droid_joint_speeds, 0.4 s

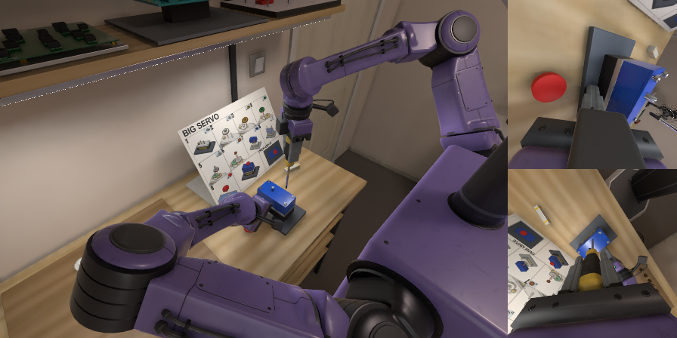R joints 142 19 60 103 -16 -91 27, 418 -30 1110, 0 0 -100, -89 45 0, 30. L joints 118 39 38 121 -49 -17 52, 418 46 889, 7 -63 -77, 8 -77 64, 0. Torso joints 751. Base. Camera 108 388 1523, 54 -49 -68, -67 -75 1

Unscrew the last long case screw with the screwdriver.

[0.51, -0.28, -0.43, 0.15, 0.45, 0.37, 1.56, 0.78, 0.00, 0.00, 0.00, 0.00, 0.00, 0.00, 0.00, 1.00, 0.001, 0.000, 0.000, 0.000]
